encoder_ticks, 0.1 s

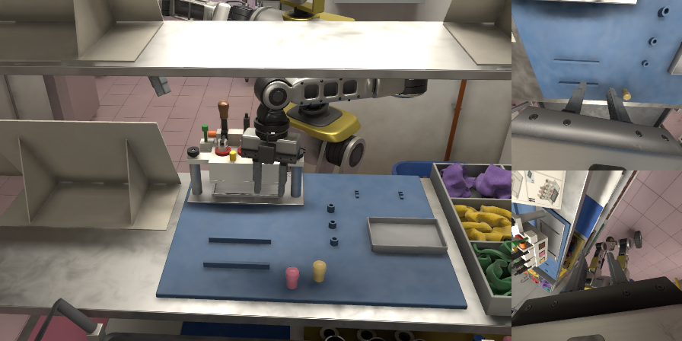R joints 117 76 -109 116 -58 77 44, 364 -242 1055, -2 47 -88, -13 -88 -46, 36. L joints 108 49 -104 83 -83 88 -119, 524 302 1045, 10 5 -99, -46 89 -1, 39. Torso joints 429. Base. Camera 1169 859 1637, -62 -57 -54, -67 74 -2
3374,2913,813,3368,1384,2926,2553,36,3278,2603,861,2997,1098,3044,692,39,429,0,0,2048

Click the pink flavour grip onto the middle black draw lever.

3373,2913,812,3368,1384,2926,2552,36,3245,2618,860,2915,1075,3011,579,39,429,0,0,2048
